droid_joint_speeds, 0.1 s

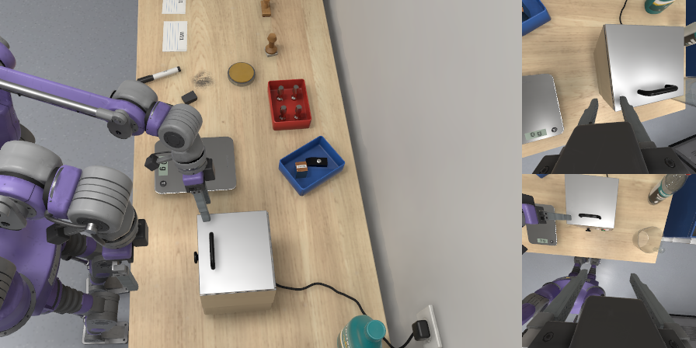R joints 14 2 40 2 82 -14, 329 -250 413, 0 0 -100, 0 -100 0, 80. L joints -23 7 83 10 68 19, 450 -68 203, 14 -29 -95, -3 -96 29, 40. Torso joints 280. Camera 483 -554 1272, 8 46 -88, 100 -9 4

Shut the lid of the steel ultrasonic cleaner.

[0.00, -0.01, 0.00, 0.00, 0.00, 0.00, 0.00, -0.02, -0.02, -0.37, -0.01, 0.00, 0.02, 0.50, 0.000]
